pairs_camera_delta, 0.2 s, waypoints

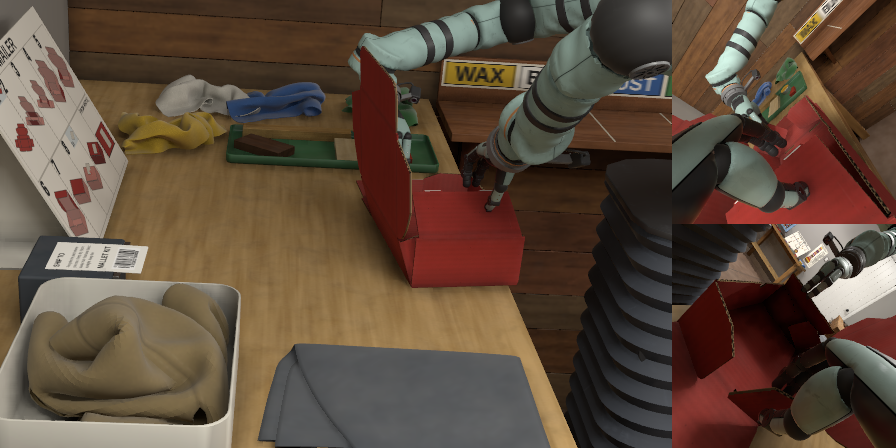R 89 -79 1646, -10 98 18, 31 20 -93, 19, tips 13 22 104, 17 55 105, 3 53 106. L 209 -37 1448, -13 80 59, 27 60 -76, 46, tips 14 -25 104, 18 -83 105, 3 -83 105. Base. Camera 645, 7 -91 -40

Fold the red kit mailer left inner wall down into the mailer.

R: position x=+0 y=-1 z=+0 rotation rx=-0.1 ry=+0.6 rz=+0.1 grip=-8 thumb thumb_x=+0 thumb_y=+4 thumb_z=+0 index index_x=+0 index_y=-4 index_z=+0 middle middle_x=+0 middle_y=-6 middle_z=-1 | L: position x=+0 y=+1 z=+0 rotation rx=+0.1 ry=+0.0 rz=+0.0 grip=-1 thumb thumb_x=+0 thumb_y=-1 thumb_z=+0 index index_x=+0 index_y=+0 index_z=+0 middle middle_x=+0 middle_y=+0 middle_z=+0 | base forward=+0 left=+0 turn_left=+0.0
